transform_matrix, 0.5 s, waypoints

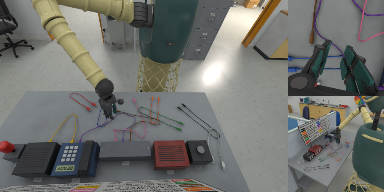R 595 -381 907, 0 0 -100, 95 -32 0, 32. Base. Camera 1024 -234 1593, -64 7 -77, 3 100 6
matrix: 0.317 0.948 0.000 0.595 0.948 -0.317 0.000 -0.381 0.000 0.000 -1.000 0.907; gripper: 0.032
base: 0.000 0.000 0.000

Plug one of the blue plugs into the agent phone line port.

matrix: -0.193 0.981 0.001 0.553 0.981 0.193 0.003 -0.394 0.003 0.002 -1.000 0.902; gripper: 0.029
